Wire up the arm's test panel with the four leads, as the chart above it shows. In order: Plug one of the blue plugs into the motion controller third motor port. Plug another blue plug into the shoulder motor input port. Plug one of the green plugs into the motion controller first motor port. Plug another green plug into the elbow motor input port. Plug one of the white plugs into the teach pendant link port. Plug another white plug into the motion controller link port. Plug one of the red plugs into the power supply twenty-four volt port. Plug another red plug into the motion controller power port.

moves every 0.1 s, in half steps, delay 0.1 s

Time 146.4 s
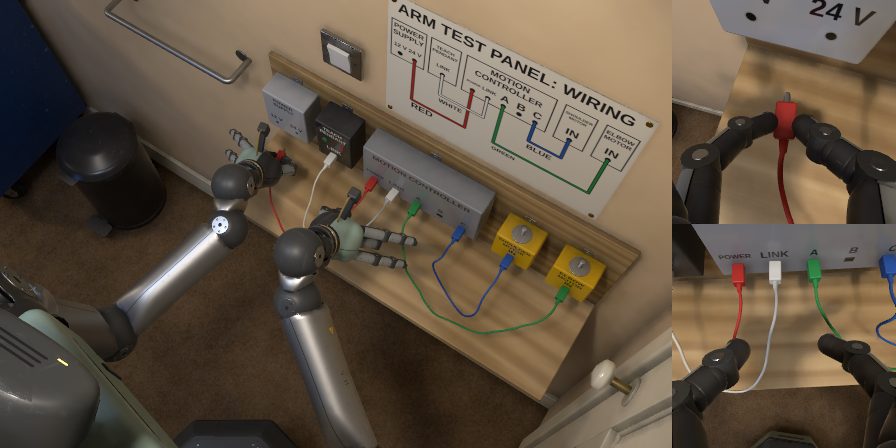C566 R497793385540574554583496444049t500466645i523601630m500533647r477603629e497786276 L453824438524573564592504460009t500515644i523397629m500488646r477398629e384804337

L514452496502526500500
L510468501502516500500
L508482503
L505490503500502500500
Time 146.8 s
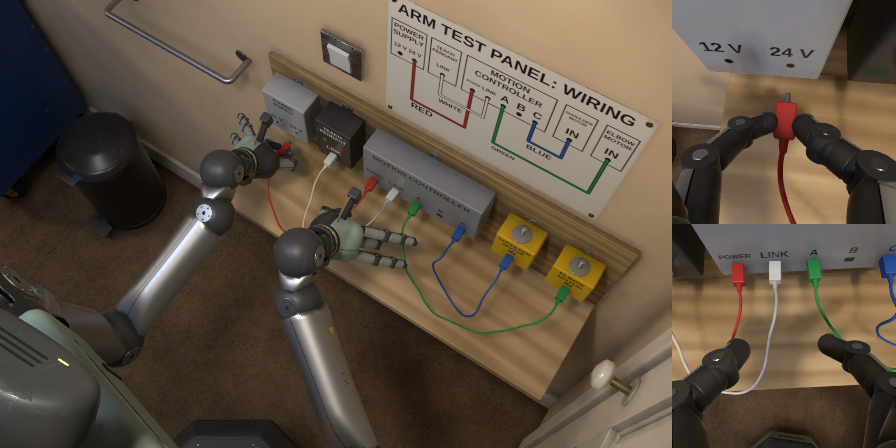C566 R497793385540574554583496444049t500466645i523601630m500533647r477603629e497786276 L456815438534573560584505446009t500515644i523397629m500488646r477398629e387804335

hold
hold
hold
L502498498
L505498503
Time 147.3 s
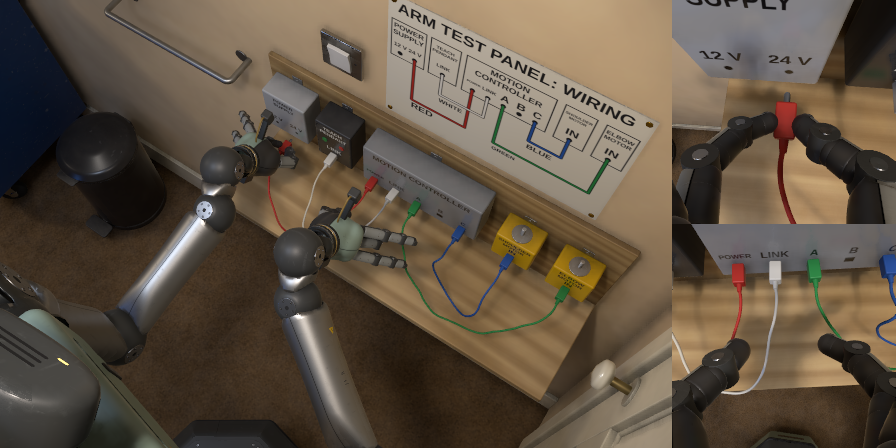C566 R497793385540574554583496444049t500466645i523601630m500533647r477603629e497786276 L456815438534573560584505446009t500515644i523397629m500488646r477398629e388803336

L508496511
L510496513
L508498511
L505498507
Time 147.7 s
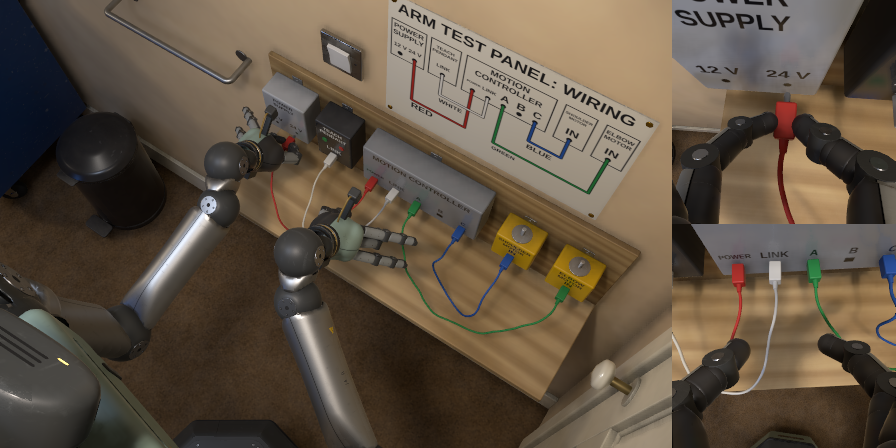C566 R497793385540574554583496444049t500466645i523601630m500533647r477603629e497786276 L458815441534573560584505446009t500515644i523397629m500488646r477398629e390803337

L505496505
L505498507
L505500507
L505498505
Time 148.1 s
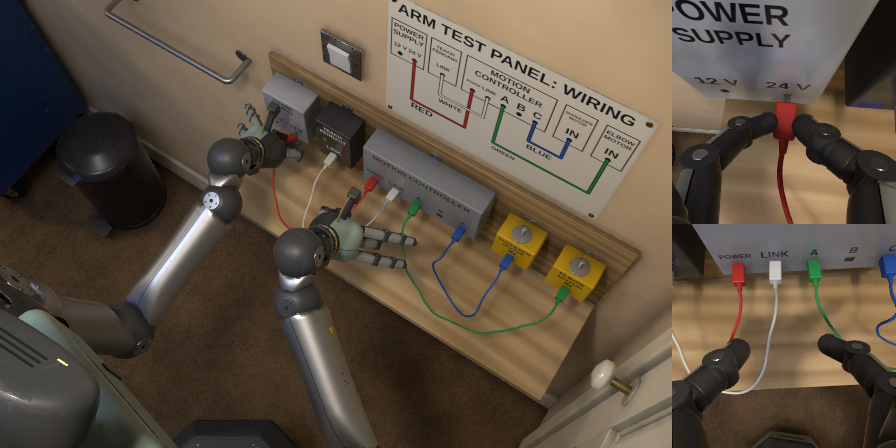C566 R497793385540574554583496444049t500466645i523601630m500533647r477603629e497786276 L459815443534573559584505446009t500515644i523397629m500488646r477398629e392802338

R500500500500500502500
R500500500
hold
hold
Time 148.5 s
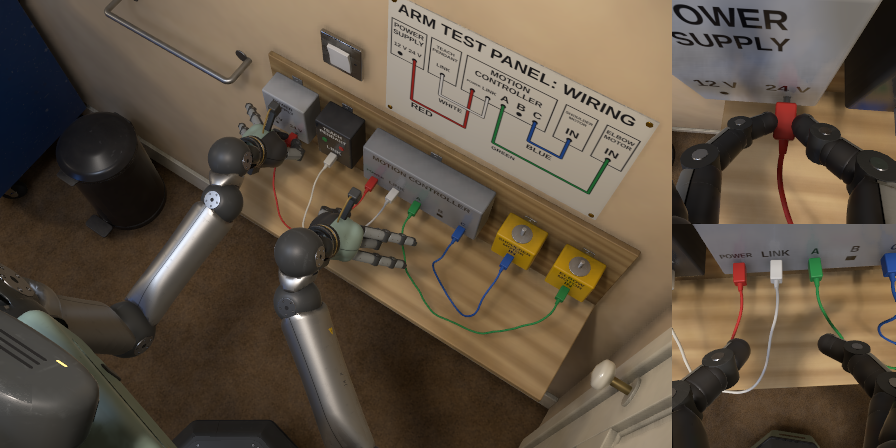C566 R497793385539574554583497444049t500466645i523601630m500533647r477603629e496787276 L459815443534573559584505446009t500515643i523397629m500488646r477398629e393802339

L505500505
L505500507
L507500509
L508500511
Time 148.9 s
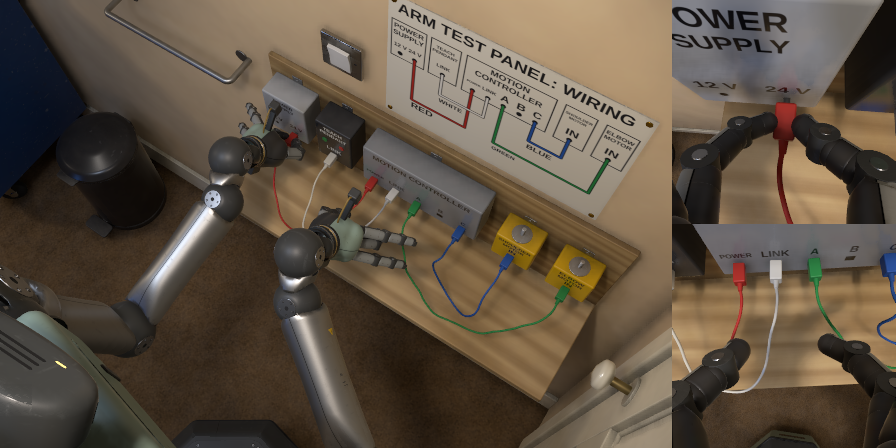C566 R497793385539574554583497444049t500466645i523601630m500533647r477603629e496787276 L460815443534573559584505446009t500515643i523397629m500488646r477398629e393802339

L508500513
L510502515e506496511
hold
hold
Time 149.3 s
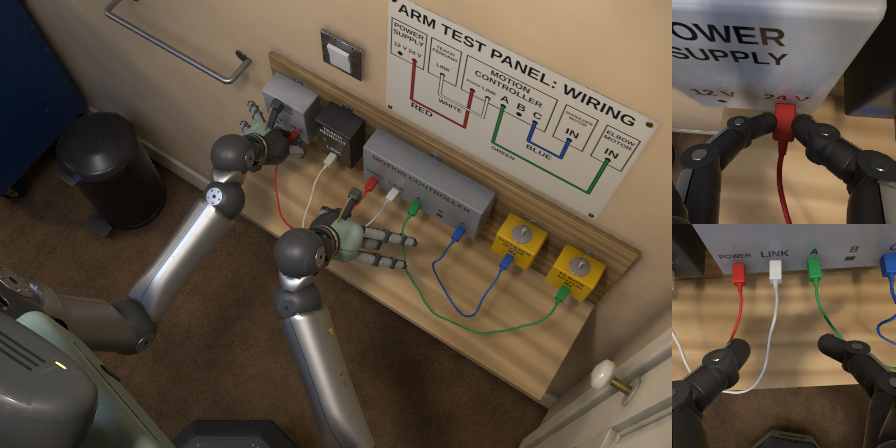C566 R497793385539574554583497444049t500466645i523601630m500533647r477603629e496787276 L460815444534573559584505446009t500514643i523397629m500488646r477398629e394801340

L500500502
L497498496
L497498494
L497496492
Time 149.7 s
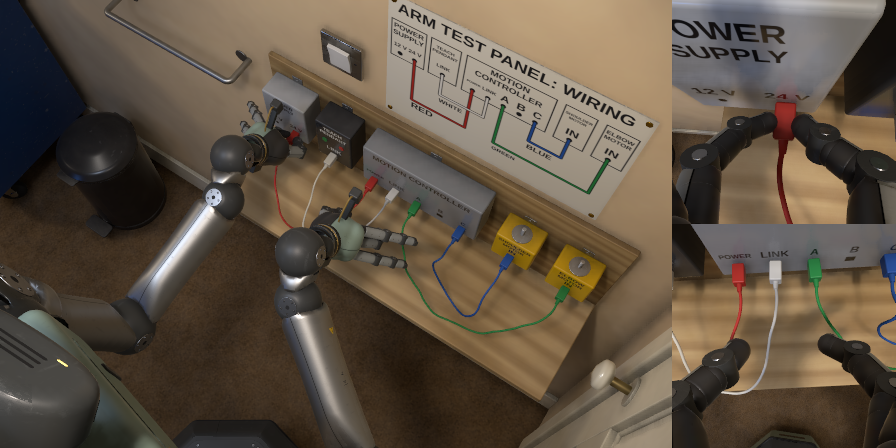C566 R498793386539574554583497444049t500466645i523601630m500533647r477603629e496787276 L460815444534573560584505446009t500514643i523397629m500488646r477398629e393802340

hold
hold
L499498496t500487494m500522489
L500498498t500499500m500501500
Lt500501500m500499500
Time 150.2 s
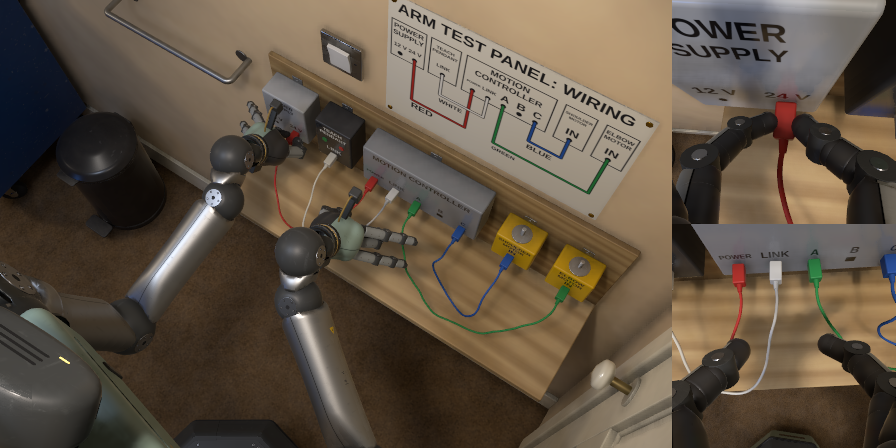C566 R497793386539574554583497444049t500466645i523601630m500533647r477603629e496787276 L460815444534573560584505446009t500515643i523397629m500488646r477398629e392802340

hold
L499496496t500500499m500500499
L497490492t500501499
L492480485t500505500m500496500
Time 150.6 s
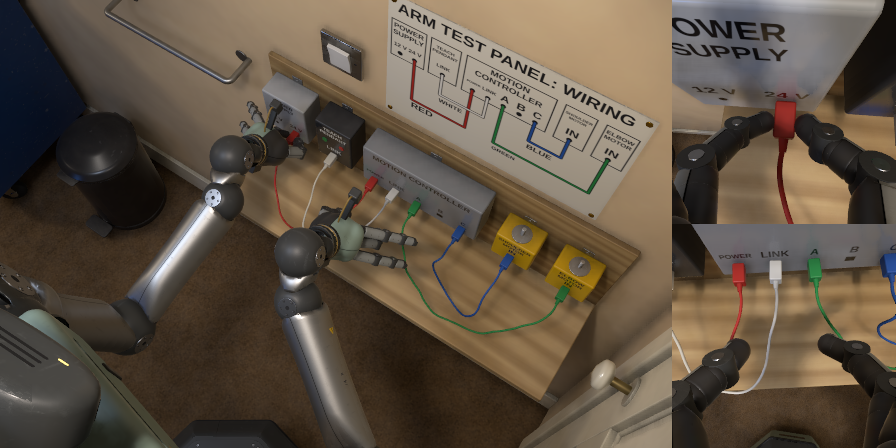C566 R497793385539574554583497444049t500466645i523601630m500533647r477603629e496787276 L460815444534573560584505446014t500517644i523397629m500485647r477398629e392802340

L486470476t500511501m500489500
L476462461t500514501i500501500m500486500
L470454448498502500500t500515501m500486500
L465450439m500490500
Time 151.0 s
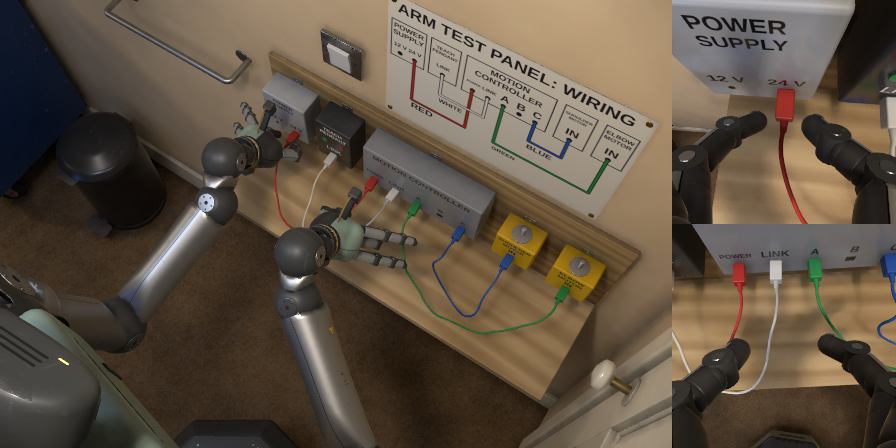C566 R497793385539574554583497444049t500466645i523601630m500533647r477603629e496787276 L457809439534572560584505446029t500524644i523397629m500477646r477398629e386802341

L462452433496502501500
L464458435496502501500t500503500i500499500
L471464444496502501500i500500501
L480474459i500500501
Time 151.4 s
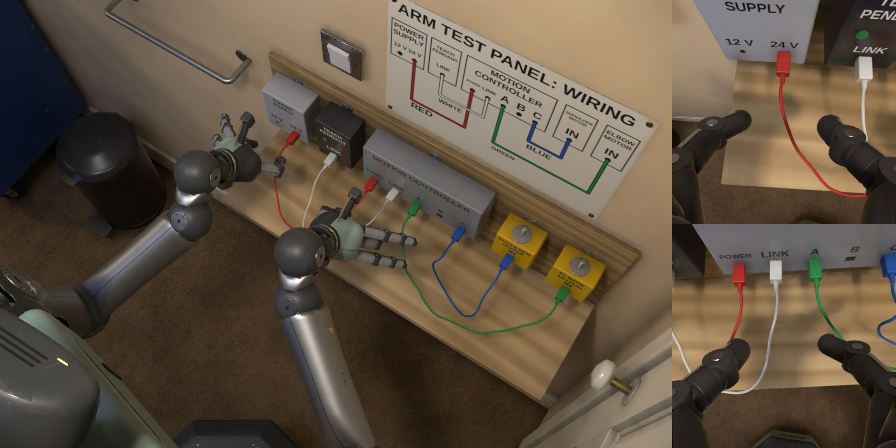C566 R497793385539574554583497444049t500466645i523601630m500533647r477603629e496787276 L449799426535573558583504445048t500534645i523397629m500468646r477398629e369801348

L488484475498502500500
L494490487
hold
Li500499499
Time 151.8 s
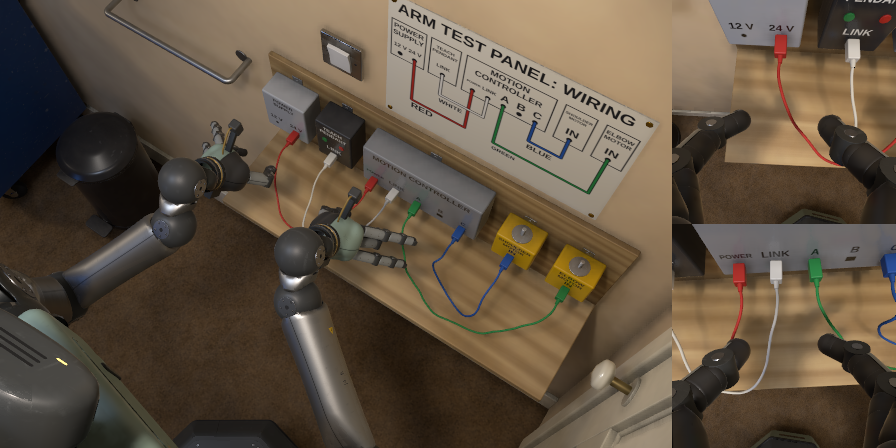C566 R497793385539574554583497444049t500466645i523601630m500533647r477603629e496787276 L446795420536574557583503444049t500535645i523398630m500468646r477398629e362799352

hold
L499498496
hold
hold
hold
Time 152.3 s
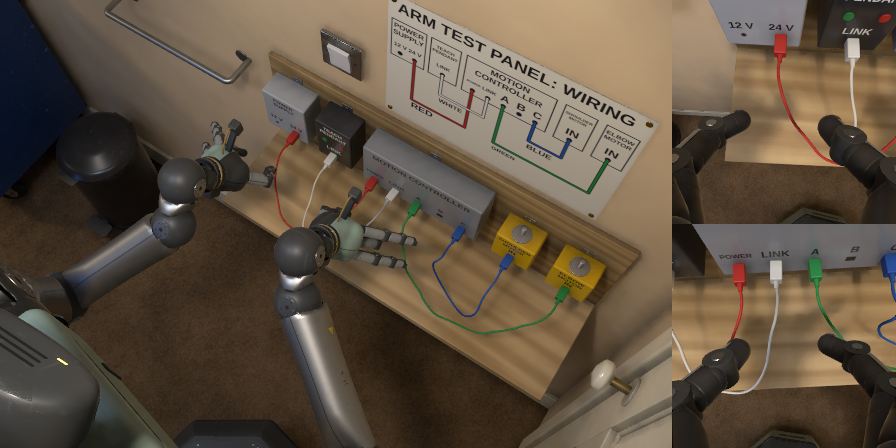C566 R497793385539574554583497444049t500466645i523601630m500533647r477603629e496787276 L446795420536574557583503444049t500535645i523399630m500468646r477398629e362799352

hold
hold
hold
hold
